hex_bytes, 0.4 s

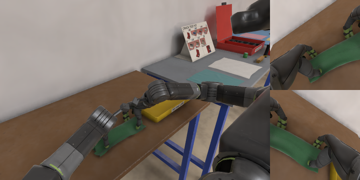R -16 535 636, -12 99 -11, -68 0 74, 53, tips 15 9 125, 23 77 125, 6 77 125, -10 40 65, -21 39 59. L -136 536 526, 12 99 10, 68 0 -74, 49, tips 15 -15 125, 24 -80 126, 6 -78 125, -10 -40 66, -22 -39 59. Base. Camera 1353, 0 50 87, 100 0 0

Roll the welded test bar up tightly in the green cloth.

7FA7FD8088008008007E87FF8768058008008008008008008008008008008008007FB80680C80080080086A8008278047FD8008008007E080B800800800800800800800800800
